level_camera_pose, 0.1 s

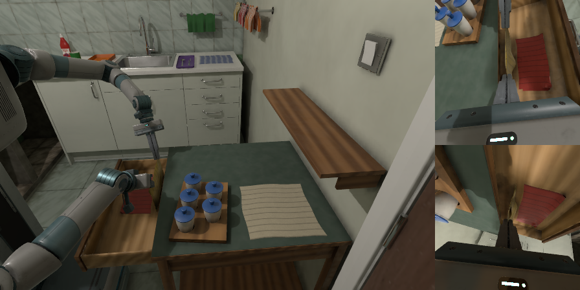R -278 644 710, 15 69 71, -98 19 3, 2. L -293 644 897, 24 82 -51, -97 18 -17, 2. Base. Camera 1437, -1 54 84, 100 2 0
R430661427515569571402519503002 L427661474524582449403518483002 B500500500

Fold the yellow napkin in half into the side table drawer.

R426664427517569571402521503000 L423664474526582449404521483000
